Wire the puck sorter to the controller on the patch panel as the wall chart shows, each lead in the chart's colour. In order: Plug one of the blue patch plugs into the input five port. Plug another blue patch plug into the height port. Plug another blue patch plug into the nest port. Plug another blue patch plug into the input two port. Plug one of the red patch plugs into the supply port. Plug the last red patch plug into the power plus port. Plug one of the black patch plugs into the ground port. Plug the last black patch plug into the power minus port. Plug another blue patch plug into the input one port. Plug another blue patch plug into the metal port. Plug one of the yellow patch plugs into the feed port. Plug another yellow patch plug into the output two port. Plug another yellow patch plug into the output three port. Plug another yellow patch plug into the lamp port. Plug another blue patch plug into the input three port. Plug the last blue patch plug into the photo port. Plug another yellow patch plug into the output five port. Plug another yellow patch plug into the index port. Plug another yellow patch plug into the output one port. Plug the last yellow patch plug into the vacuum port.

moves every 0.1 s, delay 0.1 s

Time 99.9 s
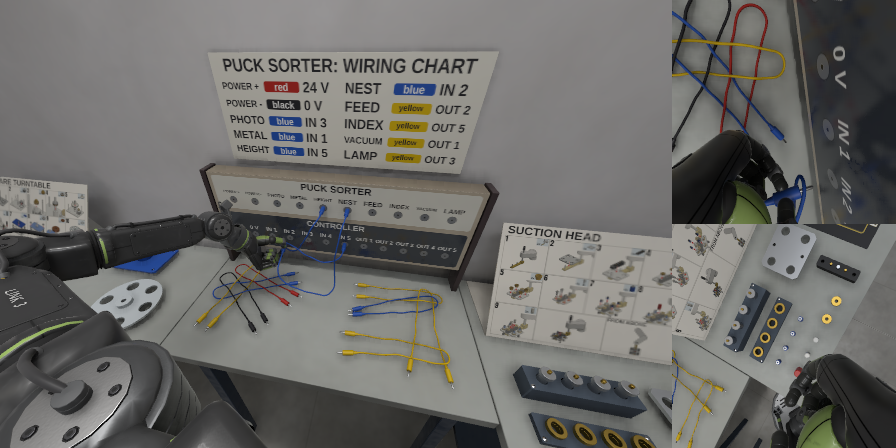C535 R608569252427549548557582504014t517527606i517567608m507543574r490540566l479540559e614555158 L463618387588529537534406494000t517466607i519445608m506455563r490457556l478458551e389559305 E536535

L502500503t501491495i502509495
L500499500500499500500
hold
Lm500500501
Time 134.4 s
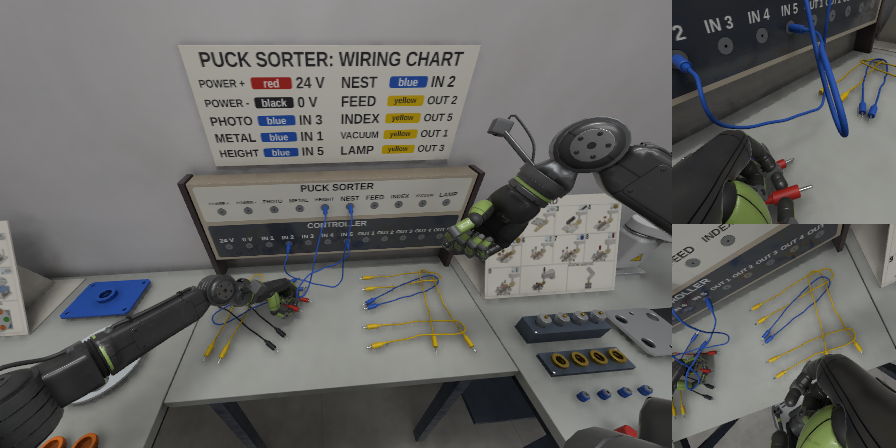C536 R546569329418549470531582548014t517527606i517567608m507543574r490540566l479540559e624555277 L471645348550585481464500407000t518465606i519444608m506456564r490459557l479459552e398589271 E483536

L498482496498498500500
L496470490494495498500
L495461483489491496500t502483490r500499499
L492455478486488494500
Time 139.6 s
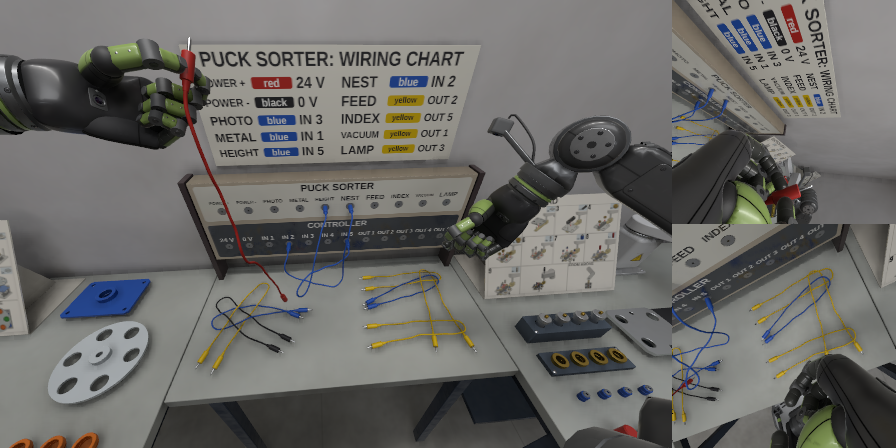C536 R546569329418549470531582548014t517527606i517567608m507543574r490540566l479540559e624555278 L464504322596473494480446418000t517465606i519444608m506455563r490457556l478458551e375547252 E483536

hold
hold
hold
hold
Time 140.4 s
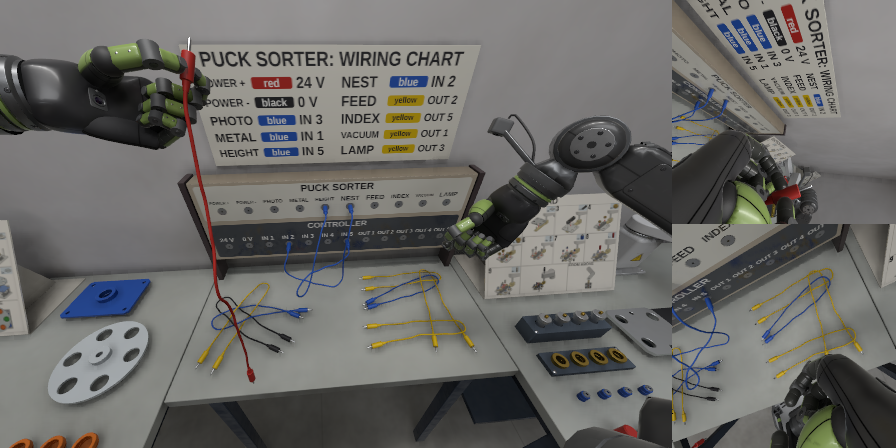C536 R546569329418549470531582548014t517527606i517567608m507543574r490540566l479540559e624555278 L464504322596473494480446418000t517465606i519444608m506455563r490457556l478458551e375547252 E483536

hold
hold
hold
hold
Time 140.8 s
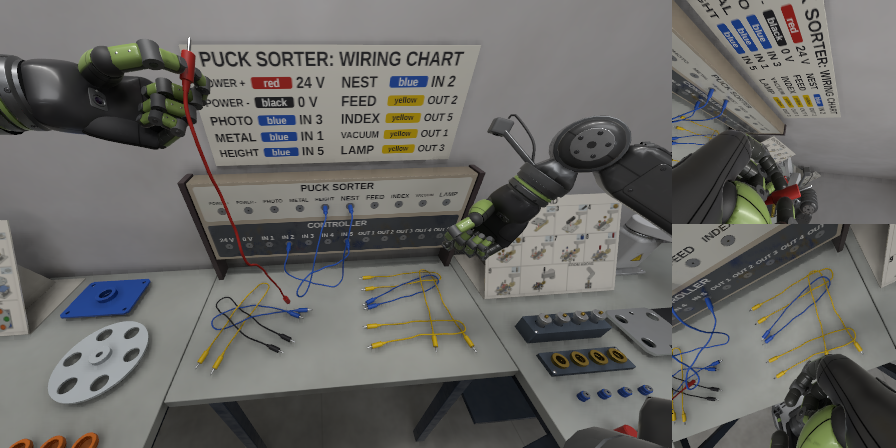C536 R546569329418549470531582548014t517527606i517567608m507543574r490540566l479540559e624555278 L464504322596473494480446418000t517465606i519444608m506455563r490457556l478458551e375547252 E483536

hold
hold
hold
hold
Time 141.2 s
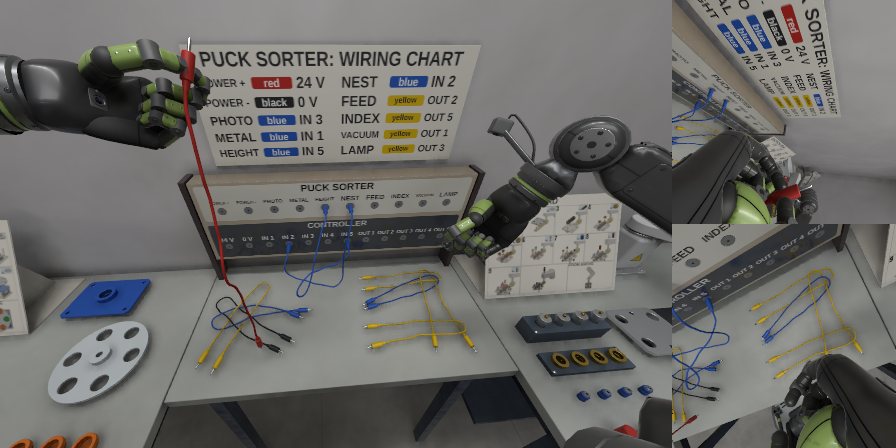C536 R546569329418549470531582548014t517527606i517567608m507543574r490540566l479540559e624555278 L464504322596473494480446418000t517465606i519444608m506455563r490457556l478458551e375547252 E483536

hold
hold
hold
hold
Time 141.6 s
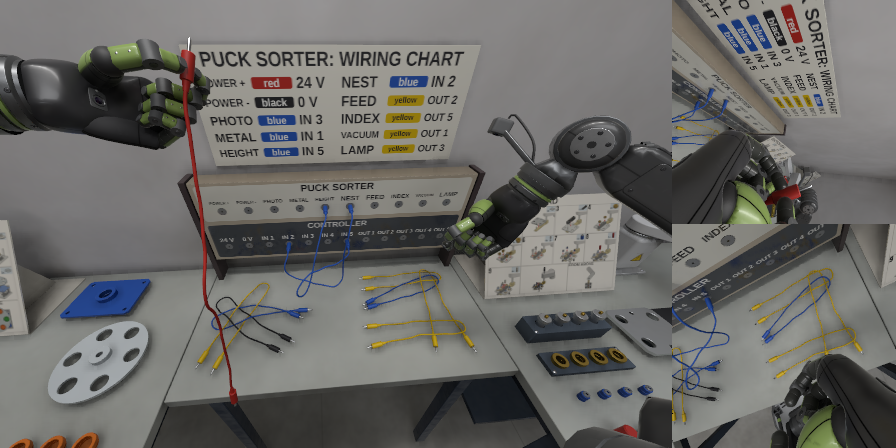C536 R546569329418549470531582548014t517527606i517567608m507543574r490540566l479540559e624555278 L464504322596473494480446418000t517465606i519444608m506455563r490457556l478458551e375547252 E483536

hold
hold
hold
hold
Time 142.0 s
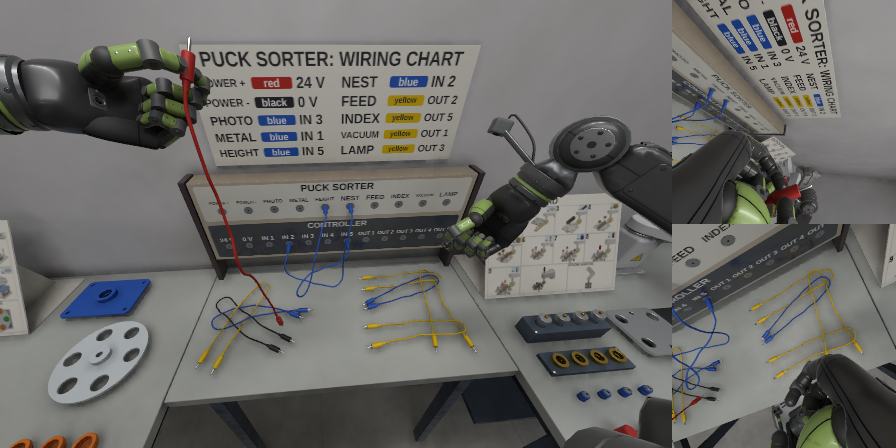C536 R546569329418549470531582548014t517527606i517567608m507543574r490540566l479540559e624555278 L464504322596473494480446418000t517465606i519444608m506455563r490457556l478458551e375547252 E483536

Lt501484491i504517488
hold
hold
hold
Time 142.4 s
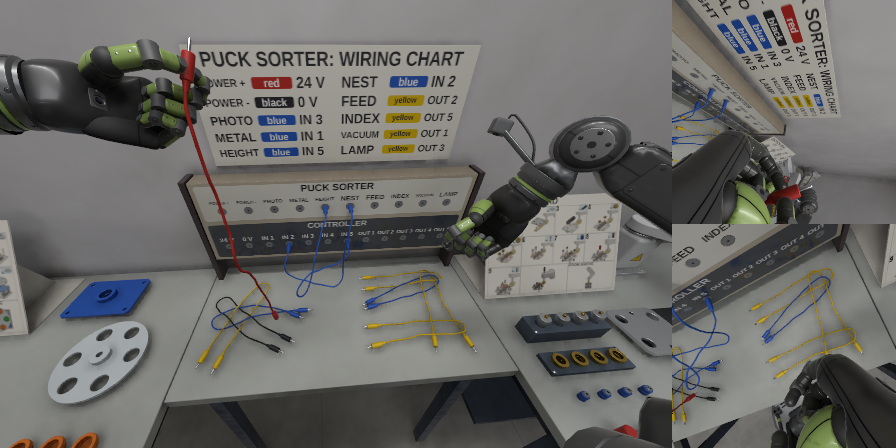C536 R546569329418549470531582548014t517527606i517567608m507543574r490540566l479540559e624555278 L464504322596473494480446418000t517465606i519444608m506455563r490457556l478458551e375547252 E483536

hold
hold
hold
hold
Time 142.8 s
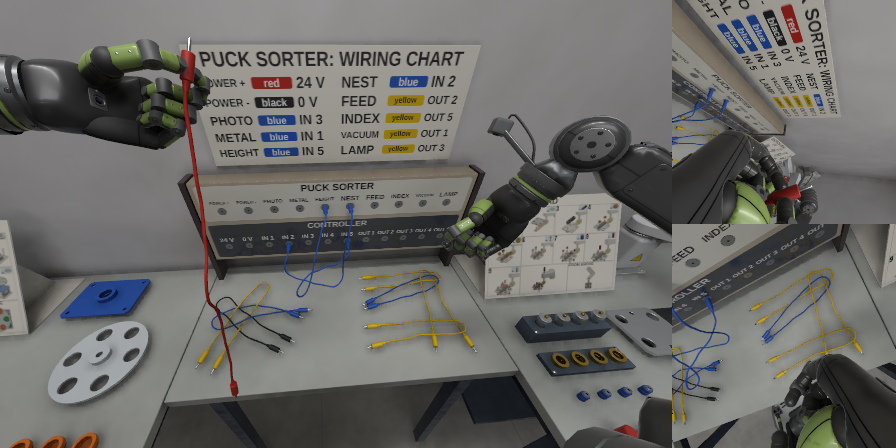C536 R546569329418549470531582548014t517527606i517567608m507543574r490540566l479540559e624555278 L464504322596473494480446418000t517465606i519444608m506455563r490457556l478458551e375547252 E483536

hold
hold
hold
hold
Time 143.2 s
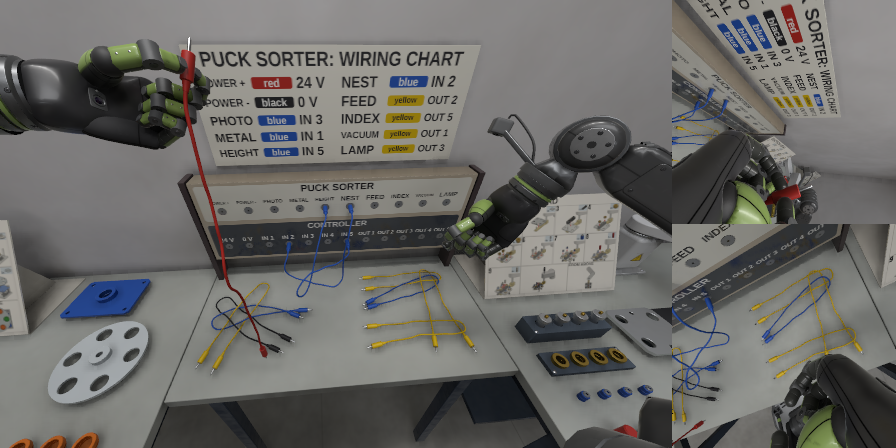C536 R546569329418549470531582548014t517527606i517567608m507543574r490540566l479540559e624555278 L464504322596473494480446418000t517465606i519444608m506455563r490457556l478458551e375547252 E483536

hold
hold
hold
hold
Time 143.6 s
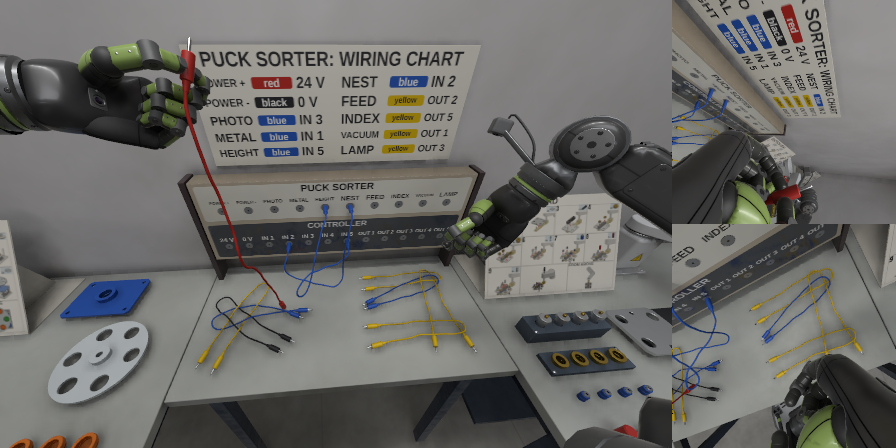C536 R546569329418549470531582548014t517527606i517567608m507543574r490540566l479540559e624555278 L464504322596473494480446418000t517465606i519444608m506455563r490457556l478458551e375547252 E483536

hold
hold
hold
hold
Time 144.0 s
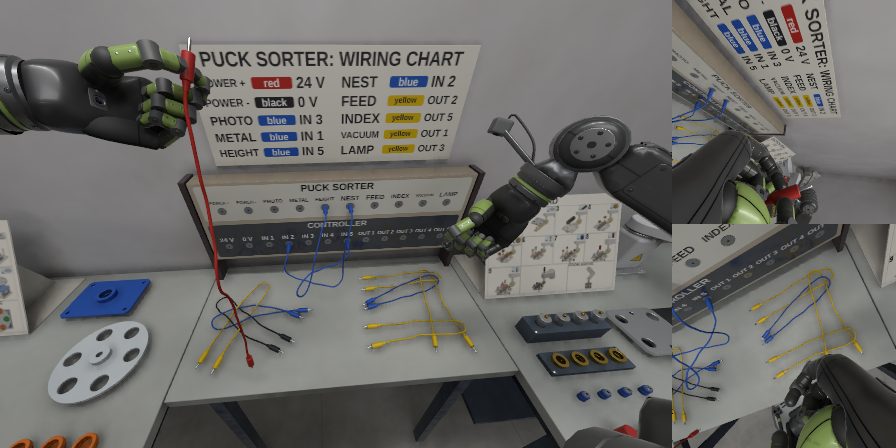C536 R546569329418549470531582548014t517527606i517567608m507543574r490540566l479540559e624555278 L464504322596473494480446418000t517465606i519444608m506455563r490457556l478458551e375547252 E483536

hold
hold
hold
hold
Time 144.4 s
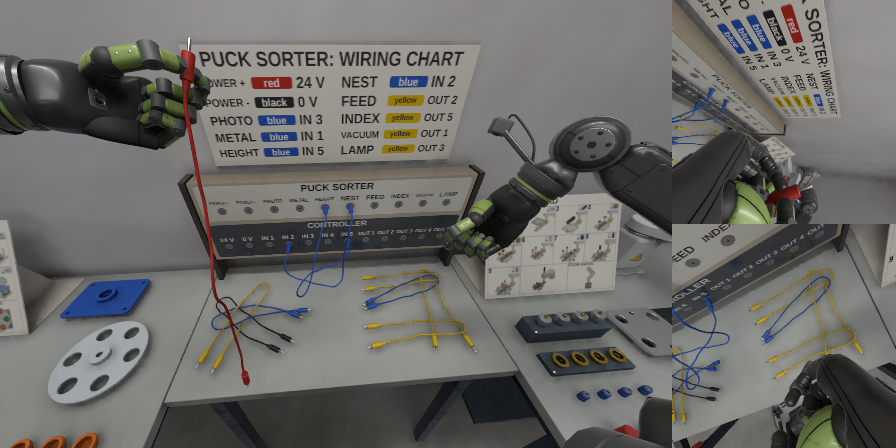C536 R546569329418549470531582548014t517527606i517567608m507543574r490540566l479540559e624555278 L464504322596473494480446418000t517465606i519444608m506455563r490457556l478458551e375547252 E483536

hold
hold
hold
hold
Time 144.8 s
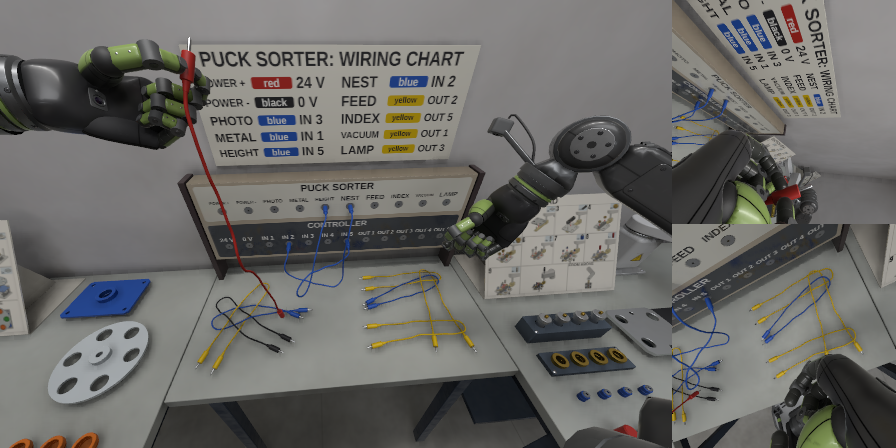C536 R546569329418549470531582548014t517527606i517567608m507543574r490540566l479540559e624555278 L464504322596473494480446418000t517465606i519444608m506455563r490457556l478458551e375547252 E483536

hold
hold
hold
hold
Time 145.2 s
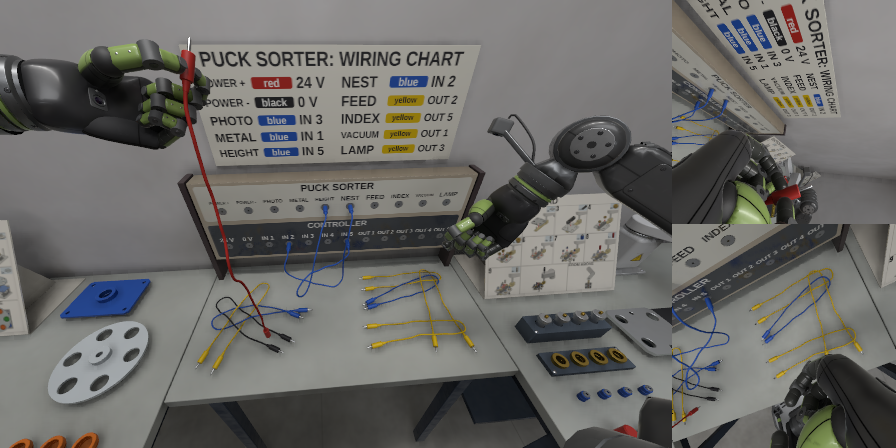C536 R546569329418549470531582548014t517527606i517567608m507543574r490540566l479540559e624555278 L464504322596473494480446418000t517465606i519444608m506455563r490457556l478458551e375547252 E483536

hold
hold
hold
hold
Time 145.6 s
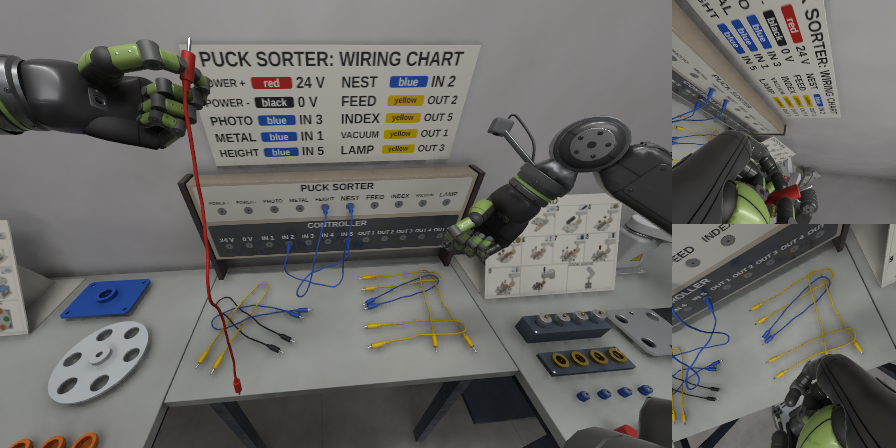C536 R546569329418549470531582548014t517527606i517567608m507543574r490540566l479540559e624555278 L464504322596473494480446418000t517465606i519444608m506455563r490457556l478458551e375547252 E483536

hold
hold
hold
hold
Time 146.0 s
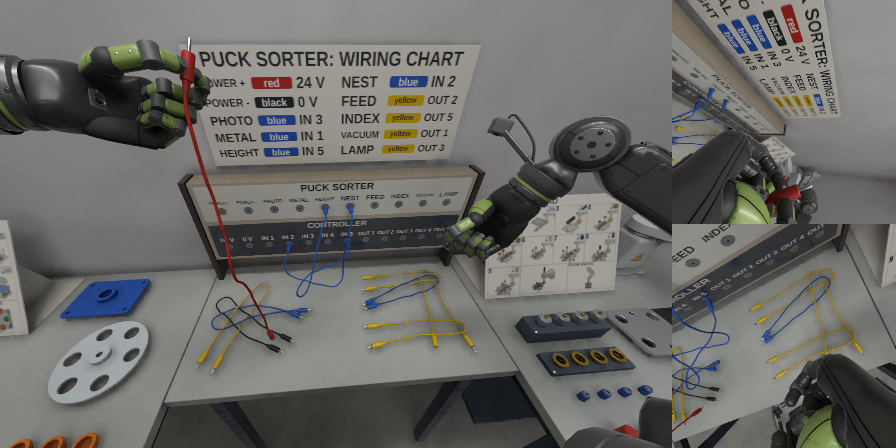C536 R546569329418549470531582548014t517527606i517567608m507543574r490540566l479540559e624555278 L464504322596473494480446418000t517465606i519444608m506455563r490457556l478458551e375547252 E483536

hold
hold
hold
hold
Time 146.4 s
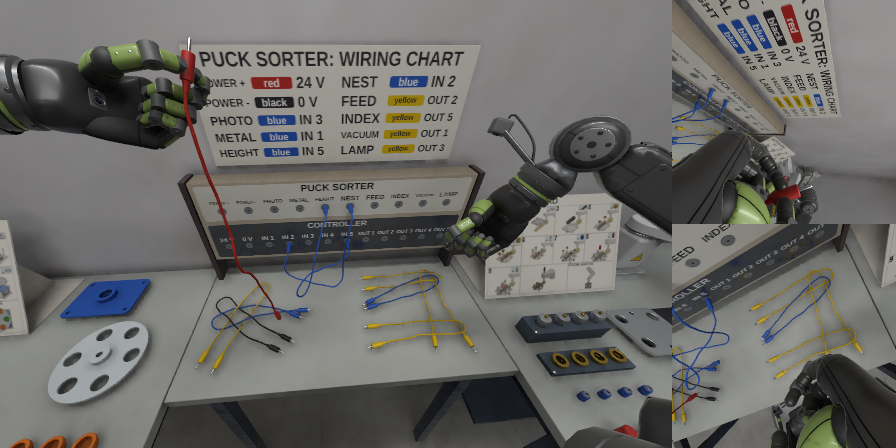C536 R546569329418549470531582548014t517527606i517567608m507543574r490540566l479540559e624555278 L464504322596473494480446418000t517465606i519444608m506455563r490457556l478458551e375547252 E483536

hold
hold
hold
hold
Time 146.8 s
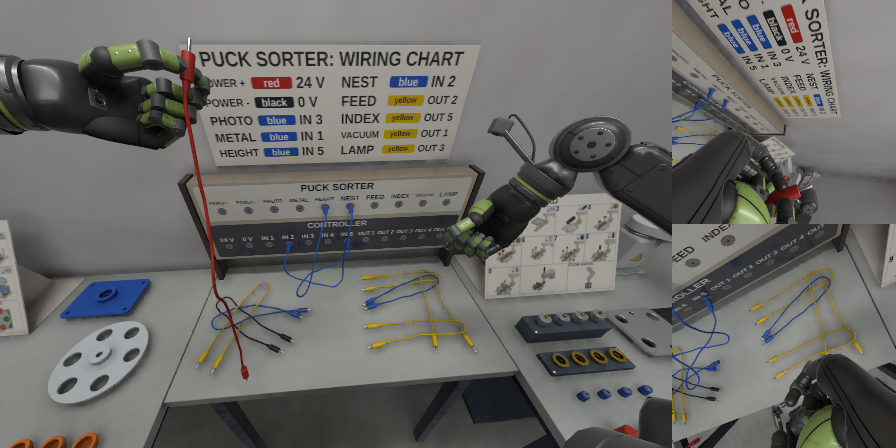C536 R546569329418549470531582548014t517527606i517567608m507543574r490540566l479540559e624555278 L464504322596473494480446418000t517465606i519444608m506455563r490457556l478458551e375547252 E483536

hold
hold
hold
hold
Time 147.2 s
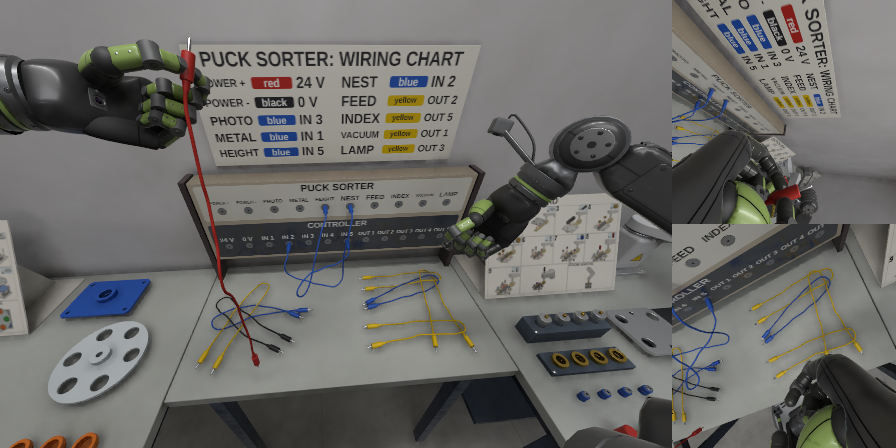C536 R546569329418549470531582548014t517527606i517567608m507543574r490540566l479540559e624555278 L464504322596473494480446418000t517465606i519444608m506455563r490457556l478458551e375547252 E483536

hold
hold
hold
hold
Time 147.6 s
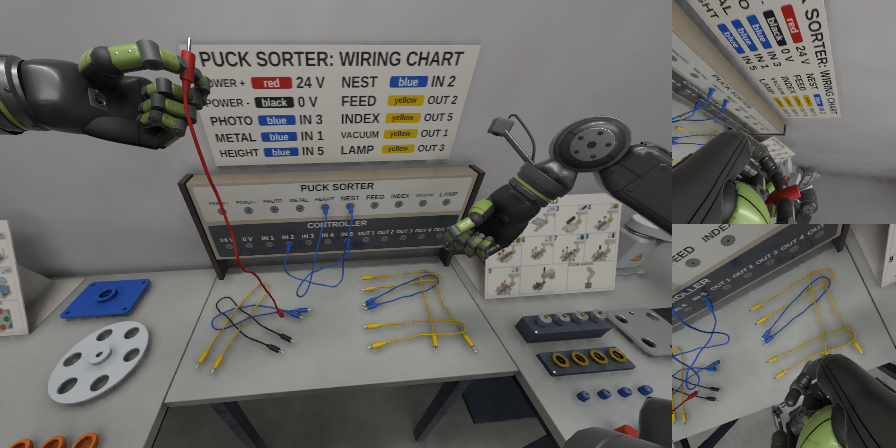C536 R546569329418549470531582548014t517527606i517567608m507543574r490540566l479540559e624555278 L464504322596473494480446418000t517465606i519444608m506455563r490457556l478458551e375547252 E483536

hold
hold
hold
hold
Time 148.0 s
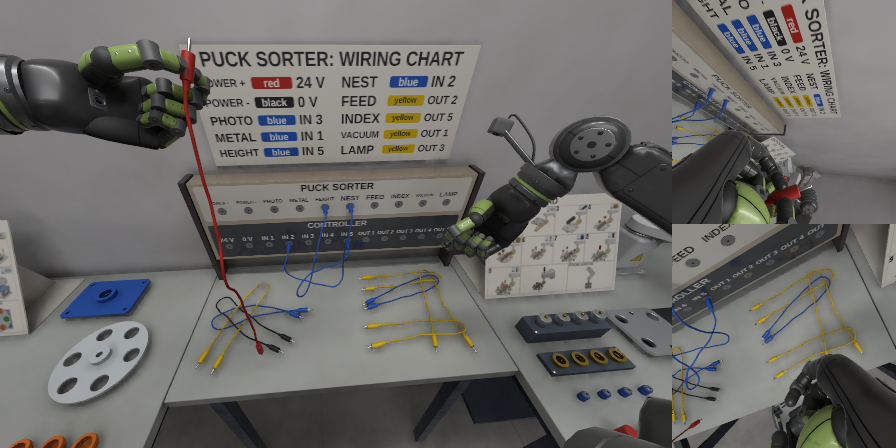C536 R546569329418549470531582548014t517527606i517567608m507543574r490540566l479540559e624555278 L464504322596473494480446418000t517465606i519444608m506455563r490457556l478458551e375547252 E483536

hold
hold
hold
hold
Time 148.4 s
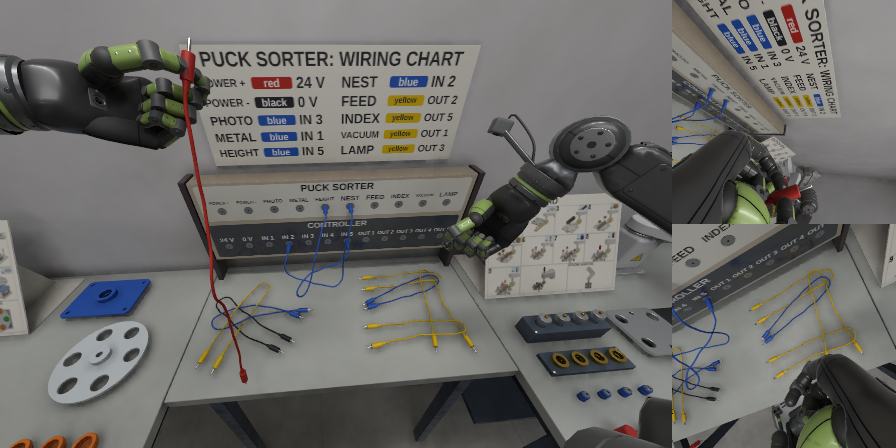C536 R546569329418549470531582548014t517527606i517567608m507543574r490540566l479540559e624555278 L464504322596473494480446418000t517465606i519444608m506455563r490457556l478458551e375547252 E483536

hold
hold
hold
hold
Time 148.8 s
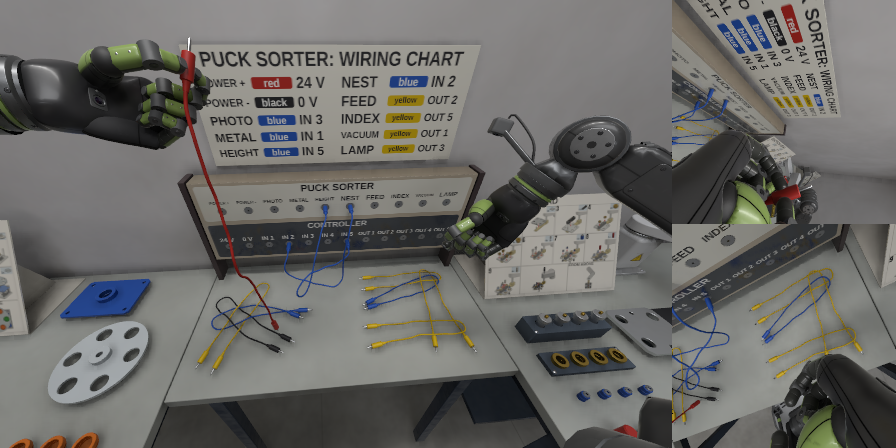C536 R546569329418549470531582548014t517527606i517567608m507543574r490540566l479540559e624555278 L464504322596473494480446418000t517465606i519444608m506455563r490457556l478458551e375547252 E483536

Lt501487493i503515489
Lt501492496i503511492r500499499l500499499
Lt501494498i502509494
hold
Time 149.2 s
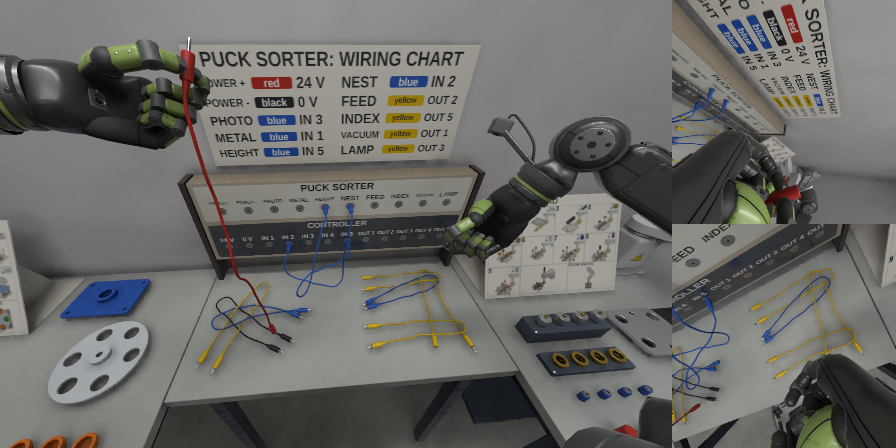C536 R546569329418549470531582548014t517527606i517567608m507543574r490540566l479540559e624555278 L464504322596473494480446418001t517466606i519445607m506455563r490456556l478458551e375547252 E483536

Lt501493497
Ll500501500
hold
hold
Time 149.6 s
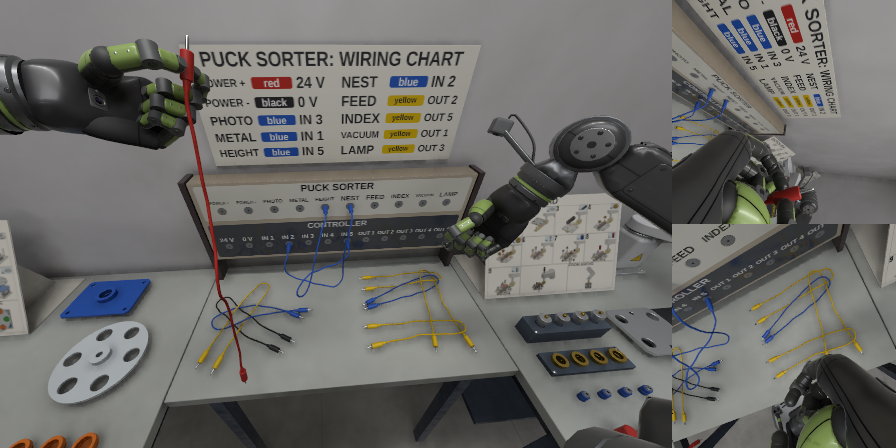C536 R546569329418549470531582548014t517527606i517567608m507543574r490540566l479540559e624555278 L464504322596473494480446418001t517466607i520445607m506455563r490456555l478458550e375547252 E483536

hold
hold
hold
hold
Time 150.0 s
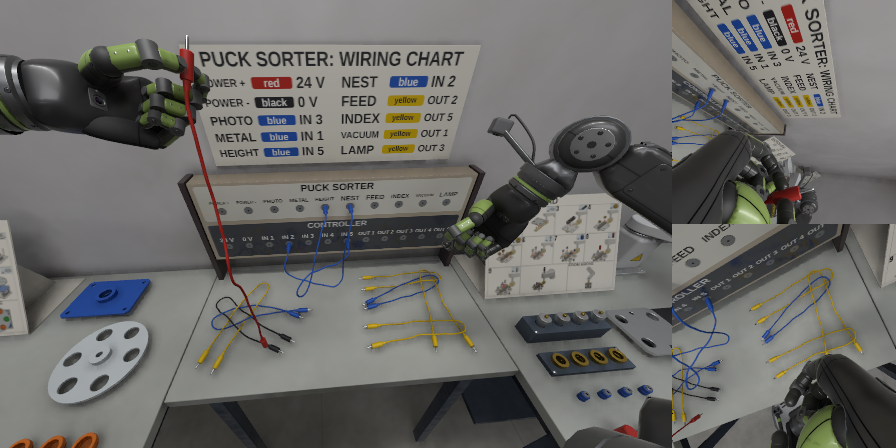C536 R546569329418549470531582548014t517527606i517567608m507543574r490540566l479540559e624555278 L464504322596473494480446418001t517466607i520445607m506455563r490456555l478458550e375547252 E483536

hold
hold
hold
hold
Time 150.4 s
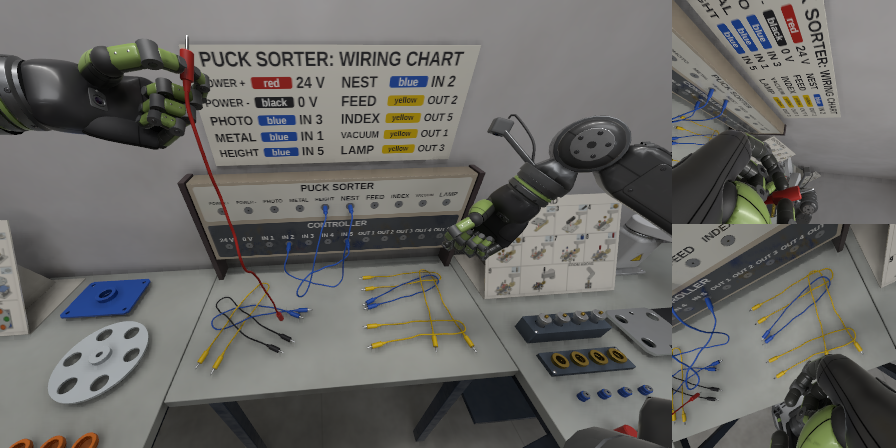C536 R546569329418549470531582548014t517527606i517567608m507543574r490540566l479540559e624555278 L464504322596473494480446418001t517466607i520445607m506455563r490456555l478458550e375547252 E483536

hold
hold
hold
hold
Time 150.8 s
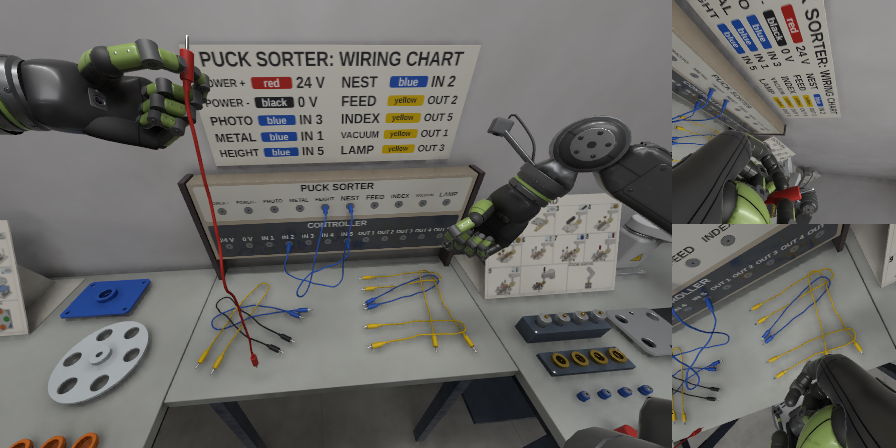C536 R546569329418549470531582548014t517527606i517567608m507543574r490540566l479540559e624555278 L464504322596473494480446418001t517466607i520445607m506455563r490456555l478458550e375547252 E483536

hold
hold
hold
hold
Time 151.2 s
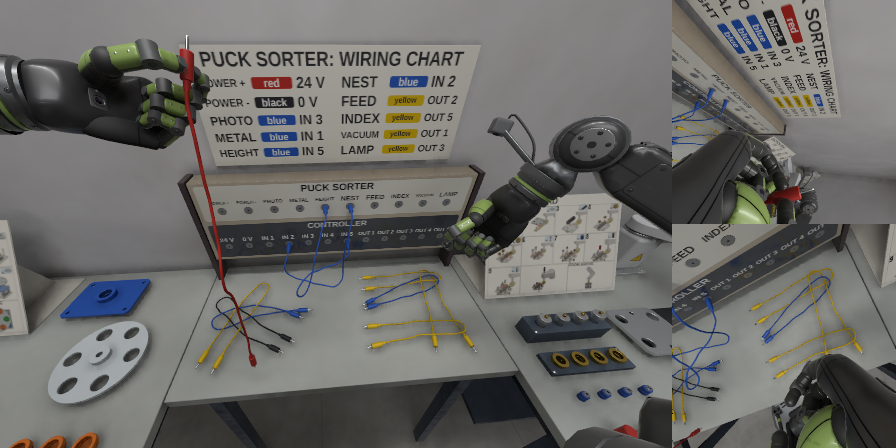C536 R546569329418549470531582548014t517527606i517567608m507543574r490540566l479540559e624555278 L464504322596473494480446418001t517466607i520445607m506455563r490456555l478458550e375547252 E483536

hold
hold
hold
hold
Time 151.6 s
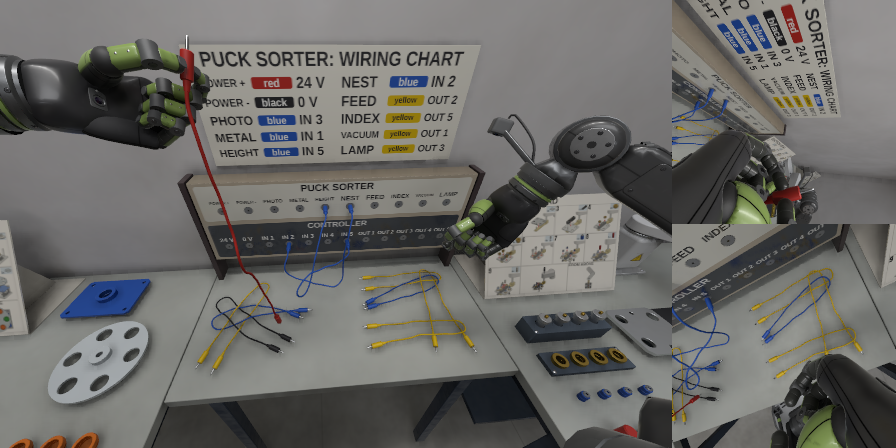C536 R546569329418549470531582548014t517527606i517567608m507543574r490540566l479540559e624555278 L464504322596473494480446418001t517466607i520445607m506455563r490456555l478458550e375547252 E483536

Lt502492496i500508495
hold
hold
hold
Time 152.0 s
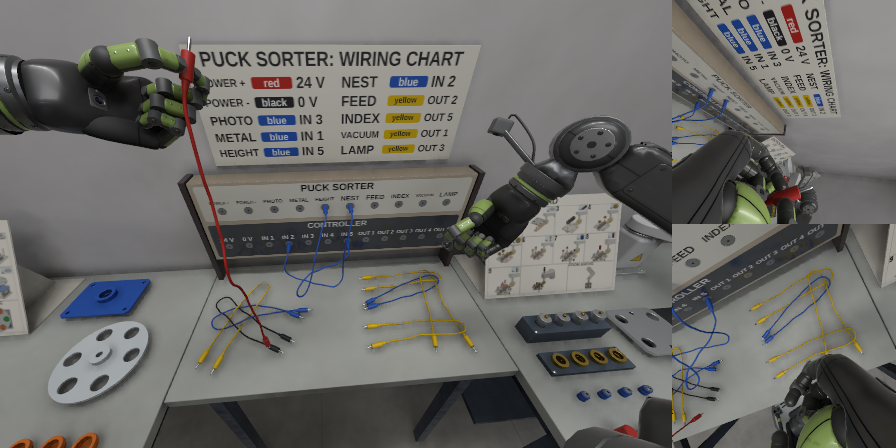C536 R546569329418549470531582548014t517527606i517567608m507543574r490540566l479540559e624555278 L464504322596473494480446418001t517466606i519445607m506455563r490456555l478458550e375547252 E483536

hold
hold
hold
hold
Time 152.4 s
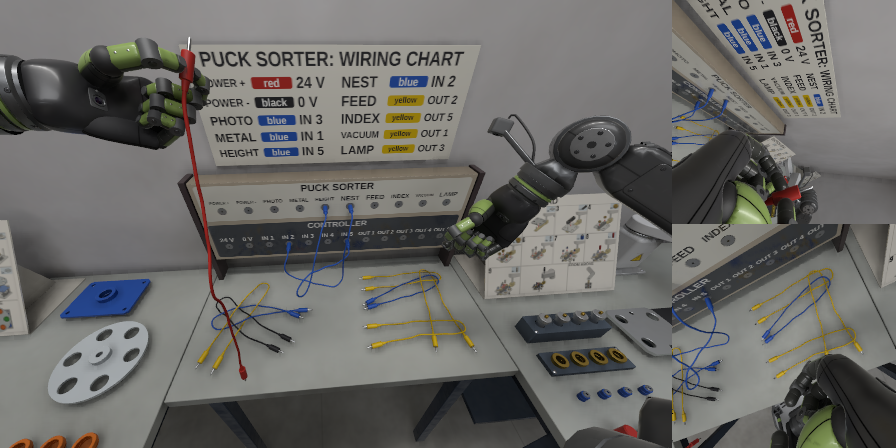C536 R546569329418549470531582548014t517527606i517567608m507543574r490540566l479540559e624555278 L464504322596473494480446418001t517466606i519445607m506455563r490456555l478458550e375547252 E483536

hold
hold
hold
hold
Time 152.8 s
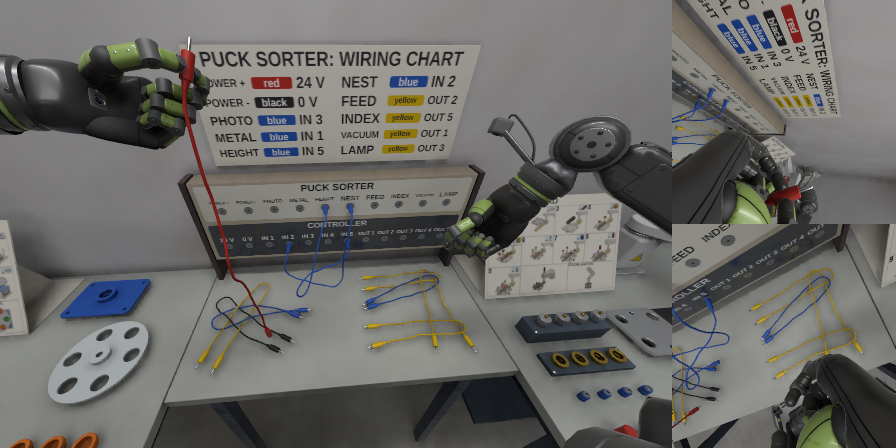C536 R546569329418549470531582548014t517527606i517567608m507543574r490540566l479540559e624555278 L464504322596473494480446418001t517466606i519445607m506455563r490456555l478458550e375547252 E483536

hold
hold
hold
hold
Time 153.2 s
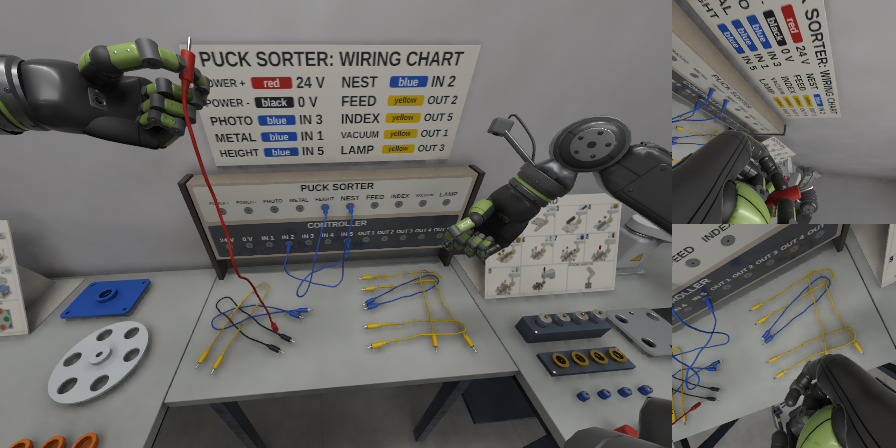C536 R546569329418549470531582548014t517527606i517567608m507543574r490540566l479540559e624555278 L464504322596473494480446418001t517466606i519445607m506455563r490456555l478458550e375547252 E483536

hold
hold
hold
hold
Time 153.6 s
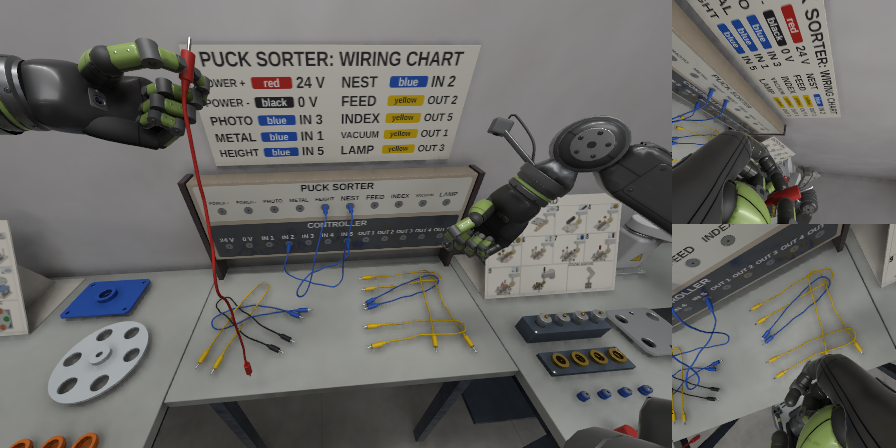C536 R546569329418549470531582548014t517527606i517567608m507543574r490540566l479540559e624555278 L464504322596473494480446418001t517466606i519445607m506455563r490456555l478458550e375547252 E483536

hold
hold
hold
hold
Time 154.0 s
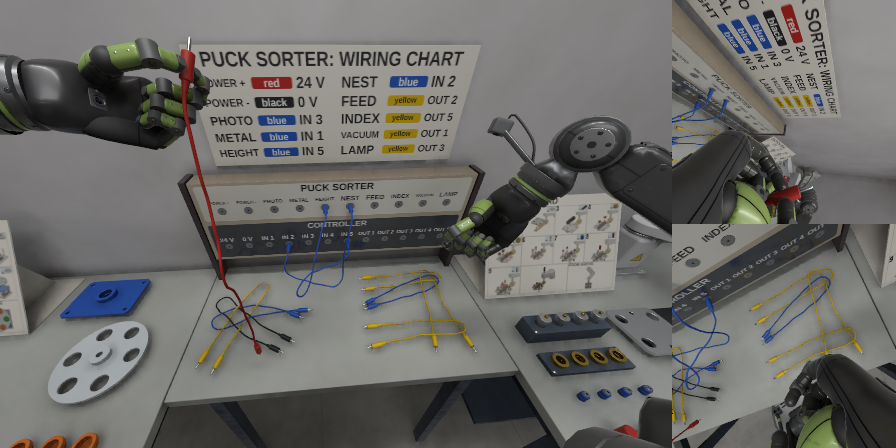C536 R546569329418549470531582548014t517527606i517567608m507543574r490540566l479540559e624555278 L464504322596473494480446418001t517466606i519445607m506455563r490456555l478458550e375547252 E483536

hold
hold
hold
hold
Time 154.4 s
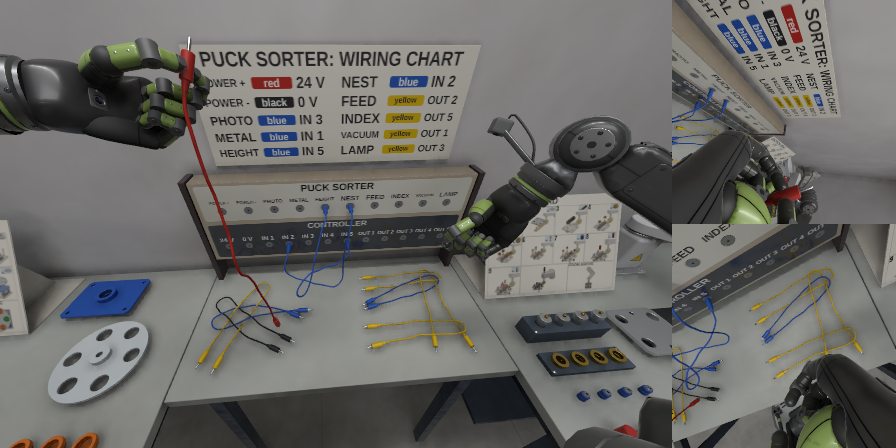C536 R546569329418549470531582548014t517527606i517567608m507543574r490540566l479540559e624555278 L464504322596473494480446418001t517466606i519445607m506455563r490456555l478458550e375547252 E483536

hold
hold
hold
hold
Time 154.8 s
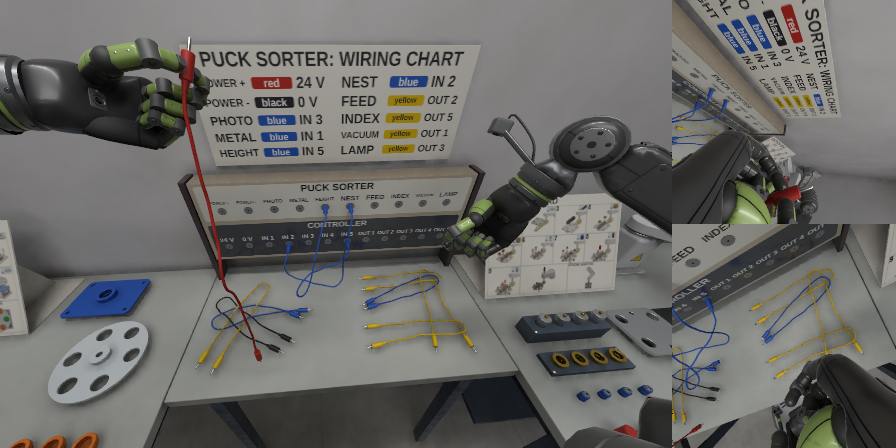C536 R546569329418549470531582548014t517527606i517567608m507543574r490540566l479540559e624555278 L464504322596473494480446418001t517466606i519445607m506455563r490456555l478458550e375547252 E483536

hold
hold
hold
hold
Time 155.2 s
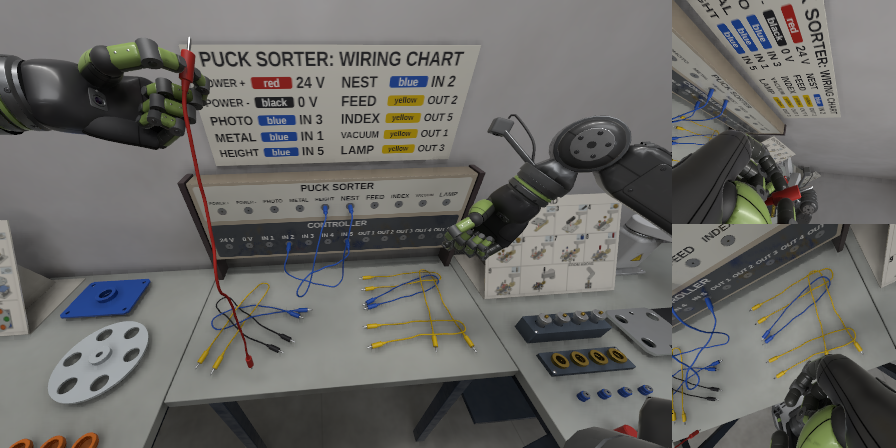C536 R546569329418549470531582548014t517527606i517567608m507543574r490540566l479540559e624555278 L464504322596473494480446418001t517466606i519445607m506455563r490456555l478458550e375547252 E483536

hold
hold
hold
hold
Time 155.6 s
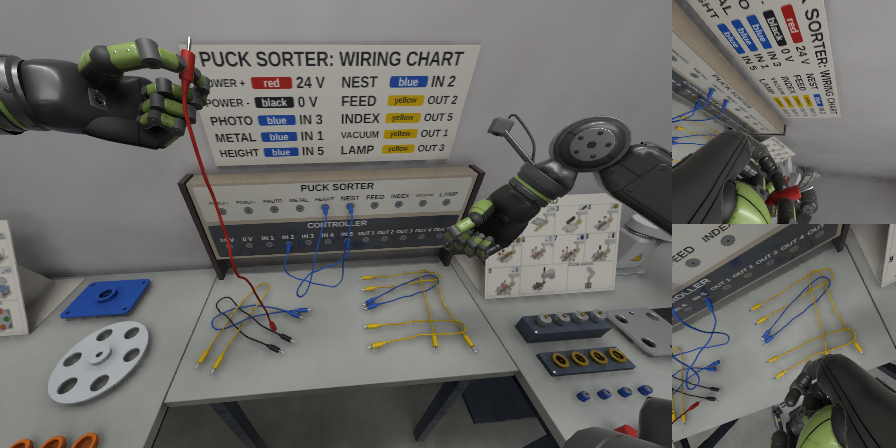C536 R546569329418549470531582548014t517527606i517567608m507543574r490540566l479540559e624555278 L464504322596473494480446418001t517466606i519445607m506455563r490456555l478458550e375547252 E483536

L500499498
L504500499
L510502500499499501500
L517505502498498502500
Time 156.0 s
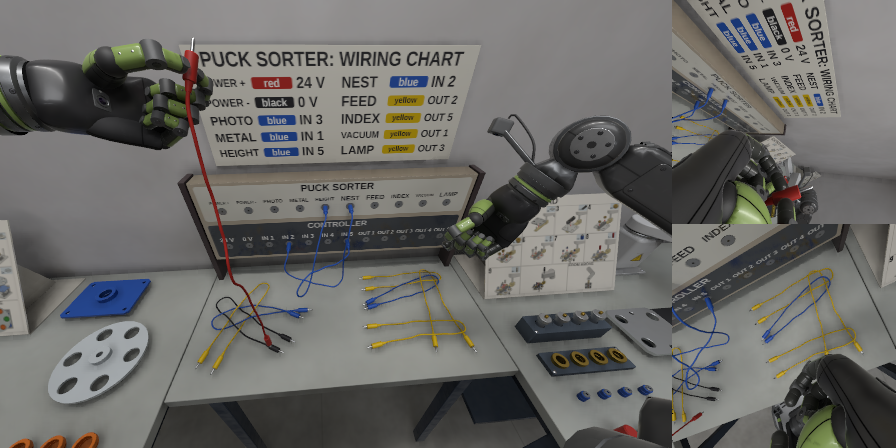C536 R546569329418549470531582548014t517527606i517567608m507543574r490540566l479540559e625555278 L466505323596474495481446418001t517466606i519445607m506455563r490456555l478458550e376546253 E483536

L523508503498497502500
L528510504498497502500
L530511505497497502500
L530511505497497503500e511480510
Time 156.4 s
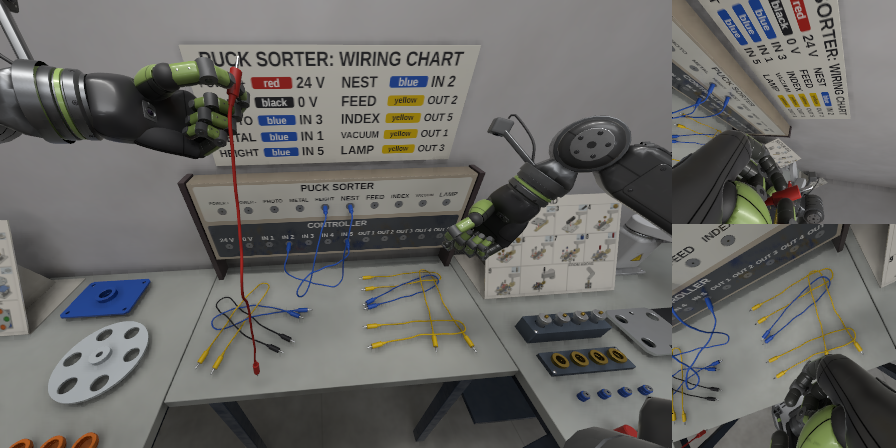C536 R546569329418549470531582548014t517527606i517567608m507543574r490540566l479540559e624555278 L478509325597477500486442420001t517466606i519445607m506455563r490456555l478458550e379541257 E483536

L528510505497497503500e512478509
L528509505498497502500t502491496
L529510505498497502500t501491496
L530510505497497503500
